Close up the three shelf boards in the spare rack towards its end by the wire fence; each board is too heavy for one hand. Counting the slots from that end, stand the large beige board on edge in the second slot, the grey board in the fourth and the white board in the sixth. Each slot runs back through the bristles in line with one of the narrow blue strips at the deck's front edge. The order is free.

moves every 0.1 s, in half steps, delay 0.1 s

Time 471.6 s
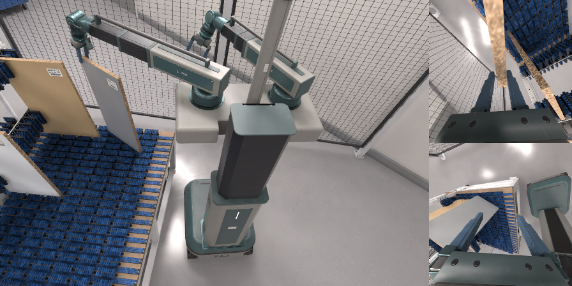C552 R488734566463592487588530464080e527676555 L351737552484597515438502422026e383676530

R502532499e500534500 L502532499e498534500
R502546499e498544500 L502544499e498544501
R502550499e496548499 L502548499e498548501
R502546499e500546500 L502544499e500546502
R502532499e502536500 L504532499e500536500
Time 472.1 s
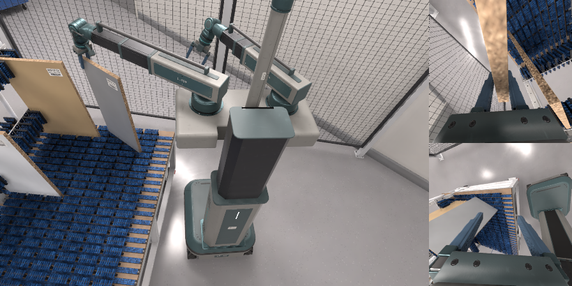C552 R488745566463592487588530464080e527687555 L351748552484598515438502422026e383687530

R502514499
L502498499
hold
hold
hold
L500492500506500508500
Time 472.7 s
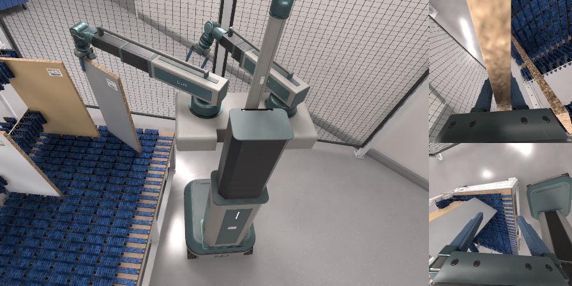C552 R488747566463592487588530464080e527689555 L351750552484598515438502422026e383689530

L500484502512500517500
L500478502515498522500
L500474502517498522500
L498472501518500521500
L498472501516500520500
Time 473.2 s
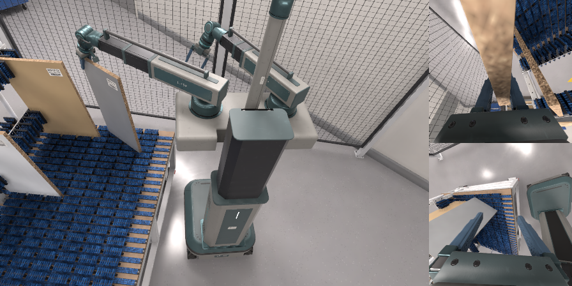C552 R488747566463592487588530464080e527689555 L350746553468591528438502422026e392689523

L497468503515500522500
L497468503516500520500
L500476500509500512500
hold
hold
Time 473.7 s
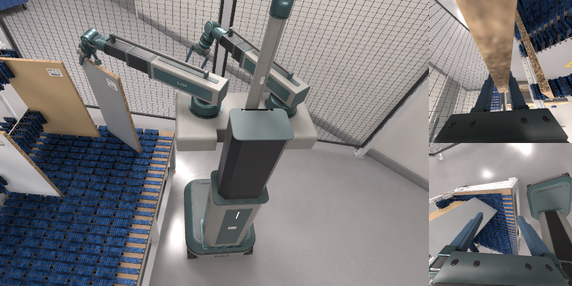C552 R488747566463592487588530464080e527689555 L349741553457582537438502422026e398689519

L502496500500500500474
hold
hold
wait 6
L505492497501500502500
L507488496503500507500
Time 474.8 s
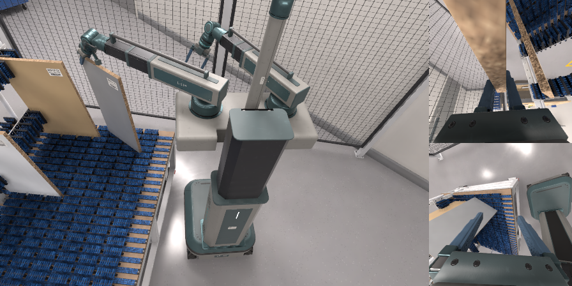C552 R488747566463592487588530464080e527689555 L349741553457582537438502422019e398689519

L512482491506500510500
L515478487508500510500
L518478486508500510500
L517476488506498510500
L509480488
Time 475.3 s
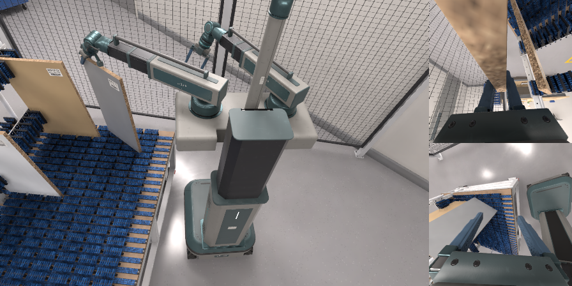C552 R488747566463592486588530464080e527689555 L351738552452578540438502422018e404689515

L499486485503496505500
L490490479501492502500
L484490472500488502500
L480492463500484500500
L477492456500482500500
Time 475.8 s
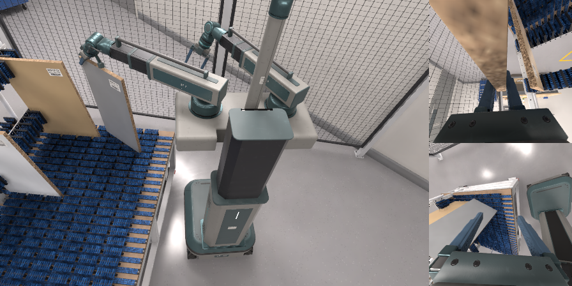C552 R488747566463592486588530464080e527689555 L349737547447576537444501417019e404689512

L477490448500480500500
L477490441500478500500
L478490437500476500500
L480492436498476500500
L482492436498476500500
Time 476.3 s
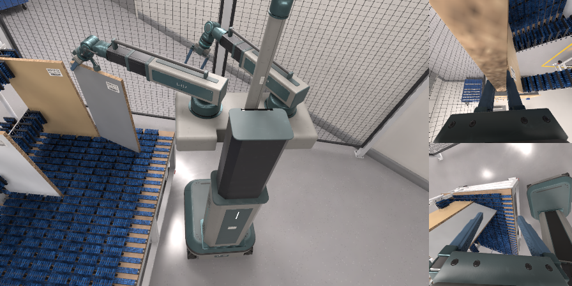C552 R488747566463592487588530464080e527689555 L341737533440576526462501408019e401689507

L484494437499476498500
L487494442499478498500
L492494447499482498500
L497494452500484498500
L499494461500488498500
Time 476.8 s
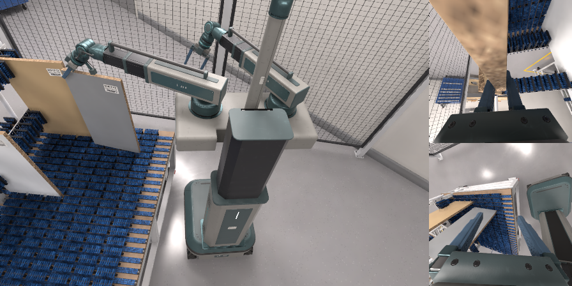C552 R488747566463592487588530464080e527689555 L336737518437577513481500402019e399689501

L502494474498490500500
L504494482498494500500
hold
hold
hold
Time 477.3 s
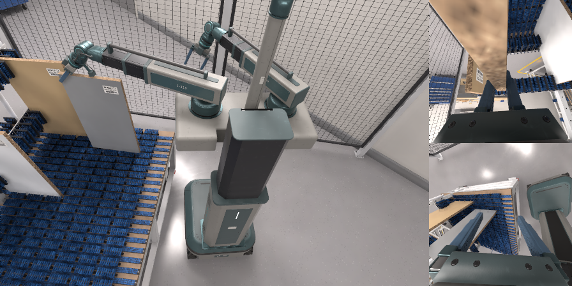C552 R488747566463592487588530464080e527689555 L335737513436577508487500401019e399689500

L500494500500500498500
L495496503
L491496504
L489494504500500498500
R504496499 L489496502501500496500
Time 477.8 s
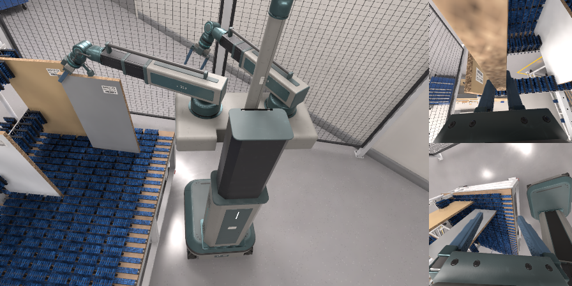C552 R488747566463592487588530464080e527689555 L333738514437577508487500401018e396689501

L491496502
L493496504
L491496504501498496500
L491496504
L491496504501500496500
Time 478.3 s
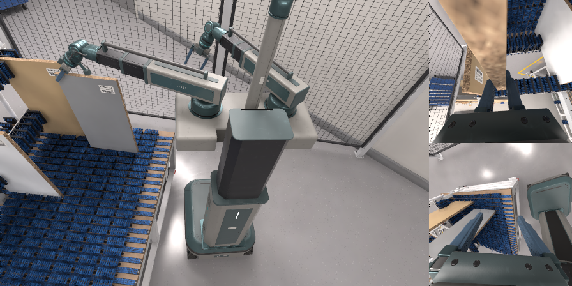C552 R488747566463592486588530464080e528689555 L330739515439579508487499401018e392689502

L491496502
L491492502
L491492502501498496500
L491492502
L491494502
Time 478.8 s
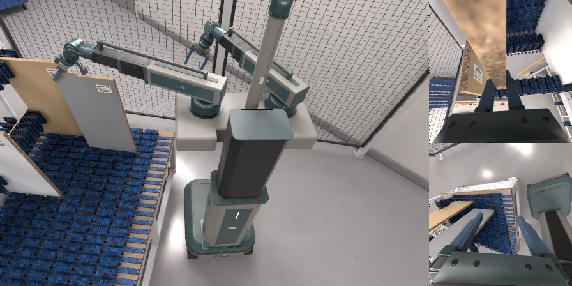C552 R488747566463592487588530464080e528689555 L326739517440579507487499401019e387689504

L491494502
L496492501501500496500
hold
hold
L506496501501500494500
